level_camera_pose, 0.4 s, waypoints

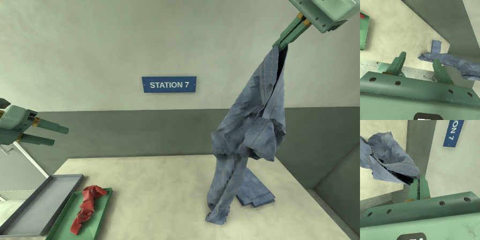R 276 -3 390, -13 77 63, -40 -62 68, 3. L -412 255 312, 44 76 47, 82 -56 14, 65. Base. Head -3 31. Camera 1807, 0 52 85, 100 0 0
R569499348487577563460438568003 L397564328544576547582444514065 B500500500 E500500

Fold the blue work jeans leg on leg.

R569509347487577563460438567005 L397574328544576547582444514065
